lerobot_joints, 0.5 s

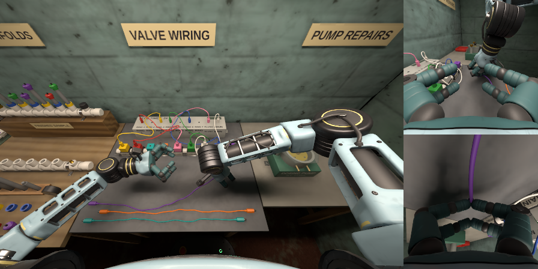R joints 88 21 -112 115 67 -88 62, 383 -85 45, 23 -28 -93, 80 59 2, 0, tips 19 -7 108, 19 8 108, -19 6 108, -19 -6 108. L joints -7 54 -19 117 141 -45 -7, 389 94 164, 21 -98 0, -98 -21 0, 39, tips 19 28 112, 19 -28 112, -19 -27 112, -19 28 112. Torso joints 693. Base. Head 0 49. Camera 131 1 590, 66 0 -75, 0 -100 0
{"right_j1.pos": 87.9, "right_j2.pos": 20.9, "right_j3.pos": -112.3, "right_j4.pos": 114.6, "right_j5.pos": 66.8, "right_j6.pos": -88.1, "right_j7.pos": 62.1, "right_grip.pos": 0, "right_thumb_x.pos": 18.9, "right_thumb_y.pos": -7.4, "right_thumb_z.pos": 107.9, "right_index_x.pos": 18.6, "right_index_y.pos": 8.3, "right_index_z.pos": 107.6, "right_middle_x.pos": -18.6, "right_middle_y.pos": 6.1, "right_middle_z.pos": 107.9, "right_ring_x.pos": -18.6, "right_ring_y.pos": -6.1, "right_ring_z.pos": 107.9, "left_j1.pos": -7.2, "left_j2.pos": 54.3, "left_j3.pos": -19.4, "left_j4.pos": 116.6, "left_j5.pos": 140.7, "left_j6.pos": -45.5, "left_j7.pos": -6.6, "left_grip.pos": 35, "left_thumb_x.pos": 18.6, "left_thumb_y.pos": 27.5, "left_thumb_z.pos": 111.9, "left_index_x.pos": 18.6, "left_index_y.pos": -27.6, "left_index_z.pos": 111.9, "left_middle_x.pos": -18.6, "left_middle_y.pos": -27.4, "left_middle_z.pos": 111.7, "left_ring_x.pos": -18.6, "left_ring_y.pos": 27.5, "left_ring_z.pos": 112.1, "t1.pos": 692.7, "forward.pos": 0.0, "left.pos": 0.0, "turn_left.pos": 0.0, "pan.pos": -0.1, "tilt.pos": 48.7}

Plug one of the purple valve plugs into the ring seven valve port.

{"right_j1.pos": 86.3, "right_j2.pos": 33.1, "right_j3.pos": -102.0, "right_j4.pos": 116.5, "right_j5.pos": 77.7, "right_j6.pos": -75.3, "right_j7.pos": 55.7, "right_grip.pos": 0, "right_thumb_x.pos": 18.9, "right_thumb_y.pos": -6.5, "right_thumb_z.pos": 107.3, "right_index_x.pos": 18.6, "right_index_y.pos": 6.4, "right_index_z.pos": 106.7, "right_middle_x.pos": -18.6, "right_middle_y.pos": 2.8, "right_middle_z.pos": 105.9, "right_ring_x.pos": -18.6, "right_ring_y.pos": -4.0, "right_ring_z.pos": 105.9, "left_j1.pos": -8.8, "left_j2.pos": 55.1, "left_j3.pos": -17.2, "left_j4.pos": 116.0, "left_j5.pos": 142.1, "left_j6.pos": -47.2, "left_j7.pos": -7.5, "left_grip.pos": 35, "left_thumb_x.pos": 18.6, "left_thumb_y.pos": 27.6, "left_thumb_z.pos": 112.0, "left_index_x.pos": 18.6, "left_index_y.pos": -27.7, "left_index_z.pos": 112.0, "left_middle_x.pos": -18.6, "left_middle_y.pos": -27.1, "left_middle_z.pos": 111.3, "left_ring_x.pos": -18.6, "left_ring_y.pos": 27.1, "left_ring_z.pos": 111.7, "t1.pos": 692.1, "forward.pos": -0.1, "left.pos": 0.2, "turn_left.pos": 0.0, "pan.pos": -0.1, "tilt.pos": 48.7}
